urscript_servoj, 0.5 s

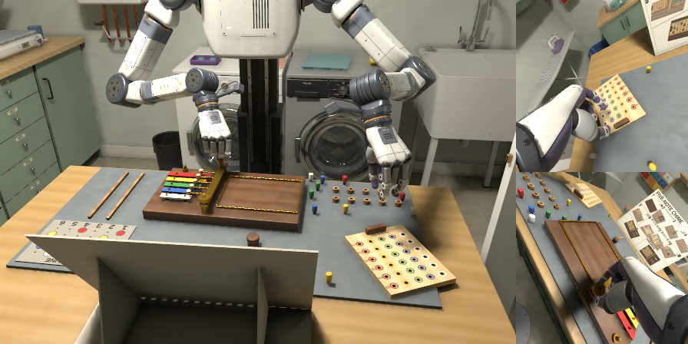R joints 10 34 -56 132 5 -77 38, 346 -55 936, 1 0 -100, 88 47 0, 12, tips 12 28 125, 16 67 125, 6 45 69, -10 42 61, -22 41 56. L joints 24 46 -28 106 22 -81 54, 561 341 988, -1 0 -100, -91 -41 1, 12, tips 11 -26 124, 21 -72 125, 6 -34 78, -12 -67 121, -18 -33 68. Torso joints 840. Base. Camera 1417 181 1490, -87 -11 -48, -12 99 -2
servoj([0.1722, 0.5914, -0.9753, 2.3125, 0.0845, -1.3514, 0.6619]) # right
rq_move(222) # right
set_thumb([0.012, 0.028, 0.125]) # right
set_index([0.016, 0.067, 0.125]) # right
set_middle([0.006, 0.045, 0.069]) # right
set_ring([-0.010, 0.042, 0.061]) # right
set_little([-0.022, 0.041, 0.056]) # right
servoj([0.4104, 0.8034, -0.4833, 1.8484, 0.3873, -1.4154, 0.9492]) # left
rq_move(224) # left
set_thumb([0.011, -0.026, 0.124]) # left
set_index([0.021, -0.072, 0.125]) # left
set_middle([0.006, -0.034, 0.078]) # left
set_ring([-0.012, -0.067, 0.121]) # left
set_little([-0.018, -0.033, 0.068]) # left
set_torso([0.840])
set_base([0.000, 0.000, 0.0000])

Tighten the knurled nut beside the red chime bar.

servoj([0.1714, 0.5905, -0.9758, 2.3123, 0.0837, -1.3514, 0.6628]) # right
rq_move(212) # right
set_thumb([0.005, 0.027, 0.125]) # right
set_index([0.025, 0.069, 0.126]) # right
set_middle([0.006, 0.045, 0.070]) # right
set_little([-0.021, 0.041, 0.055]) # right
set_ring([-0.012, -0.066, 0.121]) # left
set_base([0.000, 0.000, 0.0004])
